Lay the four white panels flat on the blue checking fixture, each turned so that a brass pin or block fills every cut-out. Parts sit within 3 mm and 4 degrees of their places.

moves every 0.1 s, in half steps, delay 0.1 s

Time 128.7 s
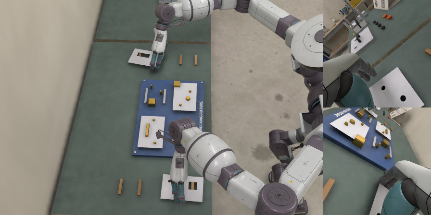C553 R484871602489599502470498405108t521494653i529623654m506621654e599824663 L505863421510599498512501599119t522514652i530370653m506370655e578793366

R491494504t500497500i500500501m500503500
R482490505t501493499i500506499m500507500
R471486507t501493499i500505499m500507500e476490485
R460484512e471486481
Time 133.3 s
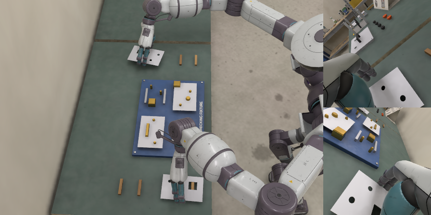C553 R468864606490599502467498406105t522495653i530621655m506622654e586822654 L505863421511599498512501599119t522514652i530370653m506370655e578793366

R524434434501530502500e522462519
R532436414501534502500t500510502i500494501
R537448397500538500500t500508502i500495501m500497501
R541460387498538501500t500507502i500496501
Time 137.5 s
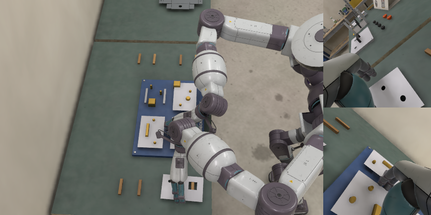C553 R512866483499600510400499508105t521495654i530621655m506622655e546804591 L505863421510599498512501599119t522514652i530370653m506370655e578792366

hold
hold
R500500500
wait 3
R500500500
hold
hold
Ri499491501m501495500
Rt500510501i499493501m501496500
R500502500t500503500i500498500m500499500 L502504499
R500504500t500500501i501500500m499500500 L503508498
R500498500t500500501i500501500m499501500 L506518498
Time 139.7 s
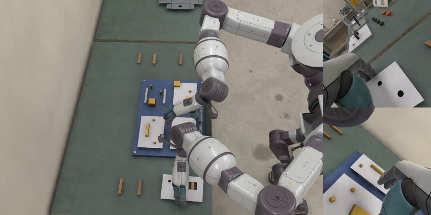C553 R512852493498600509400498503119t521487652i530629654m506630655e550797600 L507870420510599497512502599118t522512652i530376654m506373654e578795365

R500454620496490498500e562494624 Lt500492501m500505500
R500462627496490498500e574502631 Lm500505500
R499466630498490497500e581500624 Lt500491502i500505501m500502500
R499472630499490498500e588508619 L502502499499500498500t500488502i500507501m500502500
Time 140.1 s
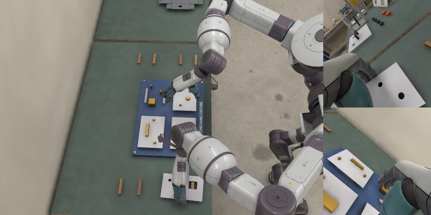C553 R512842522498600506400498495119t521486652i530629654m506630655e567795632 L507870421510599497512501599108t521507653i530379654m506379654e578795365

R499472630499490498500e592512612 Lt500490502m500501500
R497474631496492498500e597516604 L500504500t500490501m500503500
R499476630496492498500e600518594
R500478631498490497500e602520586 Lm500502500
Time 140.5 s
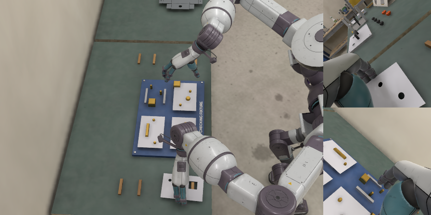C553 R512837546498600504401499489119t521486652i530629654m506630655e582798649 L507870421510599497511501599106t521506653i530380654m506379654e578795365

R500480631499490498500e603520576 Lt501491501i500506501
R499480630497490499500e602518567 Lt501493501i500505501m500501500
R498480628496490498500e597518556 Lt501494501i500504501
R499482618496488498500e585516545 Lt501495501i500503501
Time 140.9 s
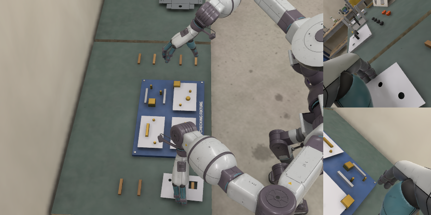C553 R512832573498600502402499481119t521486652i530629654m506630655e604802665 L507870421510599497512501599106t521506652i530380654m506379654e578795365

R499486601498490497500e570514533 Lt501496501m500500501
R499490572499492498500e546510523 Li500502500
R498494544e528504513 Lm500501500
R499498520500498500500e512502507 Lt501494502i500505501m500502500
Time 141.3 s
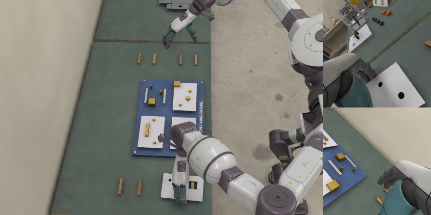C553 R513830592499600500403499474119t521486652i530629653m506630655e619805673 L507870421510599497512501599107t521506653i530380654m506378655e578795365

Re502500503 Lt501493501
hold
Lt501491501i500507501m500502500
Lt501489502i500508501m500503500
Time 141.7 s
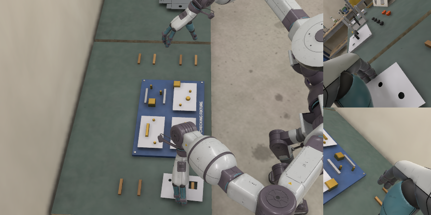C553 R512829594499600500404499474119t521486652i530629653m506630655e621805673 L507870421510599497512502599106t521506653i530380654m506379655e578795365

Li500507501
Lt501491502
Li500505501m500502500
hold
L500502500i500506501
L500500500t501490501i500507501
L500494500t501489501m500503500
L500488500
L500484500t500490502
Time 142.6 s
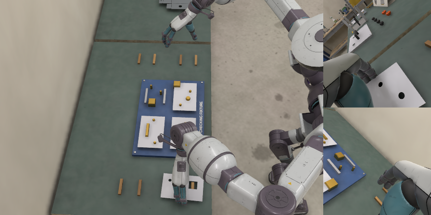C553 R512829594499600500404499474119t521486652i530629653m506630655e621805673 L507869421511599497512502599106t522506653i530380654m506379655e578795365

L500488500t500492502i499506501m500502500
L500492500t500493501i499505501
hold
Lt500491501i500507501
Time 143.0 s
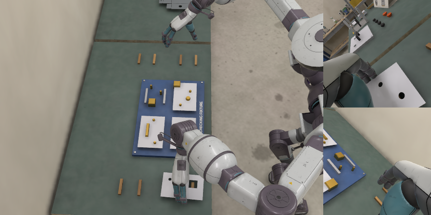C553 R512829594499600500404499474119t521486652i530629654m506630655e621805673 L507867421511599497512502599106t522506653i530380654m506379655e578795365

hold
L500500500i500506501
Lt500493501
Li500505500
hold
Lt500494501m500501500
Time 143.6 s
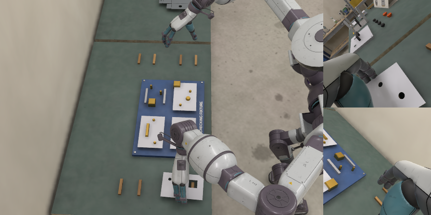C553 R512829594499600500404499474119t521486652i530629654m506630655e621805673 L507867421511599497512502599106t522506653i530380654m506379655e578794365

Li500504501
Lt500495501i500503501
Lt500496501
Li500503501
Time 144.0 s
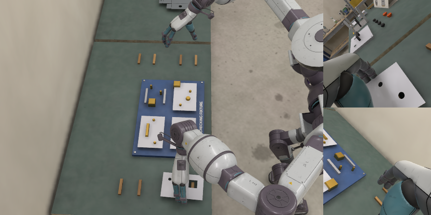C553 R512829594499600500404499474119t521486652i530629654m506630655e621805673 L507867421511599497512502599106t522506653i530380654m506378654e578794365

Lm500501500
Lt500494501i500504501
Lt500492501i500506501m500502500
Rt500504501i500499501 Lt500491501i500507501
R497500499501502502500t500508501i500493501m500496500 L498494501500502500500
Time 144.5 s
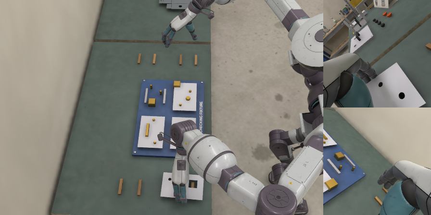C553 R512829594499600500404499474119t521486652i530629653m506630655e621805673 L507867421511599497512502599106t522506653i530380654m506378654e578794365

R493500497503506508500t500510501i500489501m500493500 L498484504500506500500i500506500e504484499
R486498490505512516500t500511500i500489500m500490500 L498464511500514500500t500493501
R478494485509518525500t500511500m500489500 L497444521501526502500t500494501i500504501m500501500
R471490478512524537500t500511500i500495499m500489500 L493428536501538502500t500495501
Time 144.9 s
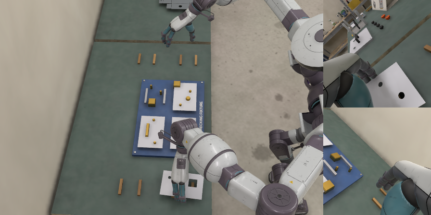C553 R510829592492600503402493480099t521499653i530616655m506621655e620805673 L506862422510599496519502598106t522506653i530380654m506379654e579791365

R467484471512526547500t500511500i500493500m500489500 L489422548501546502500t500496501i499503501e506466506
R469478463508522552500t500511500i500490500m500489500e480504492 L484422563501552502500m500501500e504462507
R473472458506516556500t500511500i500489500m500489500e477508491 L482424571502556503500e502464511
R480464451502510558500t500511500i500489500m500489500e477516491 L482430579502558503500t500494501i500504500e499468513
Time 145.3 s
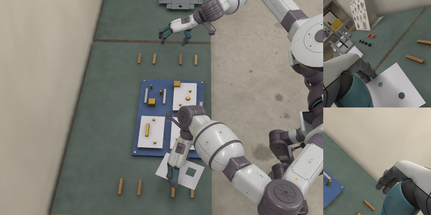C553 R502825587462591514408462494074t521512653i530607655m506607655e615806671 L504846433508599493551502586107t522506653i529380654m506378654e580784367

R487460444498504559500t500510500i500489500m500489500e476524492 L481432584504558502500t500493501i500505501m500502500e494472516
R493456438493498559500t500508500i500489500m500489500e478528493 L479436588504558502500e490476518
R500454435493492559500t500497500i500498500m500498500e478536493 L477440589504558502500
R510454429491484559500t500501500i500497500m500499500e483538492 L477442592506558501500t499494501e479502519
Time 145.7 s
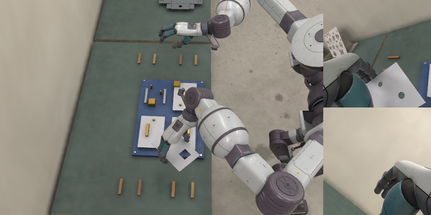C553 R498816577432572514427432498052t521523653i530595655m506595655e612810670 L500833448504600492579502561106t522506653i530380654m506378654e578779370

R518454426489480555500t500499500i500498500m500498500e486540493 L478444594506558501500e475508521
R527452425487476554500t500504500i500495500m500495500e488540493 L476446595506558501500e469516525
R534456425486470552500t500504500i500496500m500495500e488544493 L476448595504558499500e464516526
R537458425487468549500m500499500e487544492 L476450595504558499500t500494501
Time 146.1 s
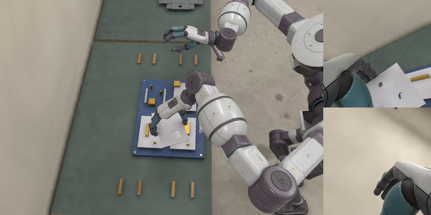C553 R502803559407537497463407497047t521523653i530591655m506591655e608819668 L495820471500600493598501518106t521506653i530380654m506379654e571780376

R536462424489468545500t501509499i500495499m500498499e478544485 L474450596506558501500
R529470428491470537500t500501500i500499500m500499500e474540482 L473452594507558500500
R520476436493476529500t500502500i500498500m500498500e468530480 L474452591506556498500
R510484453494482520500t499497500i500502500m500500501 L476456590506556498500
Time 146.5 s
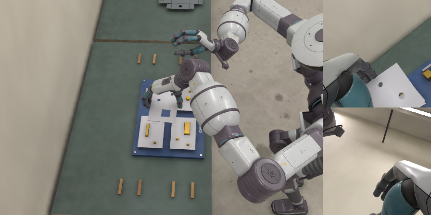C553 R508795545403511477489401499038t522529653i530587654m506589654e604825666 L490811488498600495598501481106t521506653i530380654m506379654e566779382

R504492469496488512500 L476458590506558498500
R499496484 L477460589506558498500
L478462586503558498500e456506565
L479466578503558498500e459506565
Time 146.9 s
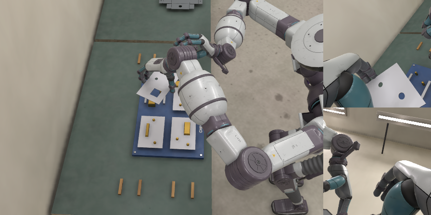C553 R509792537405501468499400501042t521527653i530589654m506589655e599829663 L485801509498600498579500438106t521506653i530380654m506379654e555780398

L481468573505558497500
L482476560503554498500
L484480549503548498500
L490486533503536498500
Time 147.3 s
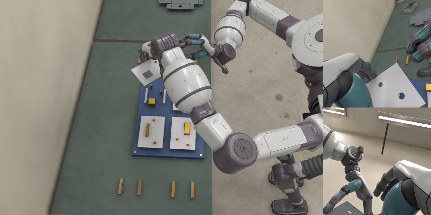C553 R509792537405501468499400501042t521527653i530589654m506589655e599829663 L482795522499600499551500414106t521506653i530380654m506379654e548781409

L496492519502524499500
L498496508500512500500
L499498503500504500500
hold
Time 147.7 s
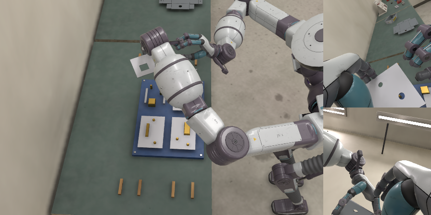C553 R509792537405501468499400501042t521527653i530589654m506589655e599829663 L481793527500600500533500406106t521506653i530380654m506379654e545784416

hold
R495504496t500501500i500499500m500499499
R489506490499500503500t500503500m500498499 Lt501494501
R476508482t500501500i500500501m500499499
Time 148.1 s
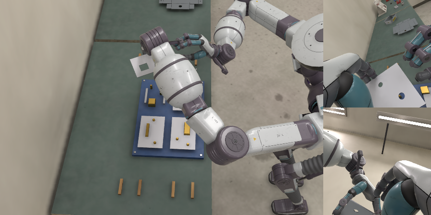C553 R509793537405501468499400501041t521527653i530589654m506589654e599829662 L481793528500600500533500406106t521506653i530380654m506379654e545784416

R462510475499502503500t500501500i500500501m500499500
R451510472499502503500t500499500m500500501e456508469
R445508474t500501500i500497499m500499500 Le503492498
R445502479t500504500i500494499m500496500
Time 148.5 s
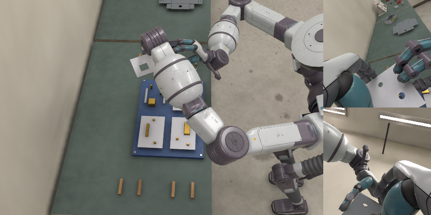C553 R500795532405499469501400502040t521528653i530589655m506588655e592831657 L480793527500600500533500406106t522506653i530380654m506379654e545784416

R453500483t500508501i500491500m500492500 L502496499
R467500490t500510500i500490500m500490500
R480500494t500502500i500499500m500499500
R491500497t501509498i500494499m500496499
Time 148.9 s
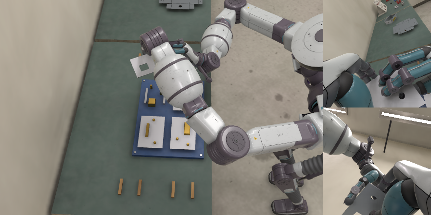C553 R491795529405499469501400502022t521536653i530579655m506579655e585832652 L480793527500600500533500406106t522506653i530380654m506379654e545783416

Rt500501500i500498500m500497500
Rt500503500
Ri500499500m500499500
Rt500508498i500494498m500498499
Rt500501500i500498500m500497500
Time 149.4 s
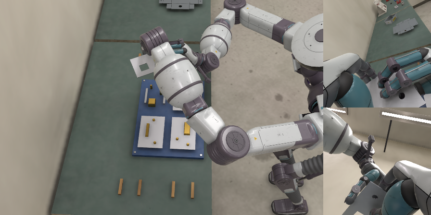C553 R491795528405499469501400502016t522539653i530576654m506577654e585833651 L481793527500600500533500406106t522506653i530380654m506379654e545783416

Rt500502501i500497501m500496501
Rt500500501m500496500
Rt500503500i500496500m500495500
Rt500505500i500494500m500495500
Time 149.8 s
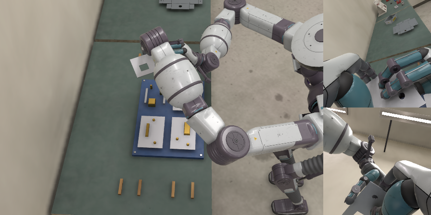C553 R491795528405499469501400502009t522543653i530572655m506572654e585833651 L481793527500600500533500406106t522506653i530380654m506379654e545783416

Ri500494500m500495500
Rt500504500i500494500m500495500
Rt500504500m500496500
Rt500505498i500496498m500499499
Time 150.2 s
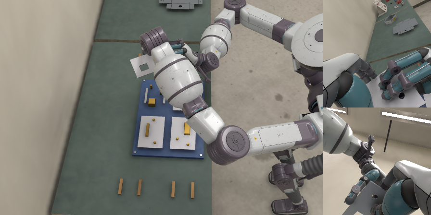C553 R491795528405499469501400502000t522546653i530567655m506567655e585833651 L481793527500600500533500406106t522506653i530380654m506379654e545783416

Rt501512496i500492497m500497498 Li500504500
Rt502519492i499488494m500495496
Rt502519493
Ri499487495m501494497 Lt500495501i500503501
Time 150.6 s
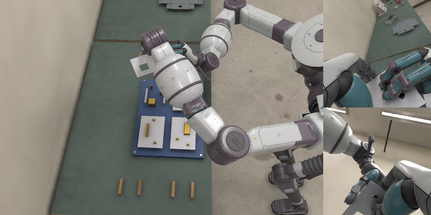C553 R491795528405499469501400502000t522548653i529565654m506566654e585833651 L481793527500600500533500406106t522506653i530380654m506379654e545783416

Lm500501500
Lt499496501
hold
Lt499494501i500505501
Lt500495501i500504501
Lt500498500i500501500
L500498500t500501500i500499500m500499500
L500488500
